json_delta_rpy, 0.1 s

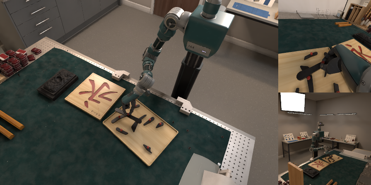R 510 -183 882, 36 23 -90, 65 -76 7, 0, tips 15 37 124, 16 59 126, 7 45 65, -10 42 58, -22 41 52. Base. Camera 1005 107 1811, -56 -26 -78, -50 86 7

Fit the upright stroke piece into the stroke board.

{"arm": {"position": {"x": -5.3, "y": -21.5, "z": 0.2}, "rotation": {"roll": 0.2, "pitch": -0.1, "yaw": -6.9}, "grip": 0.01}}
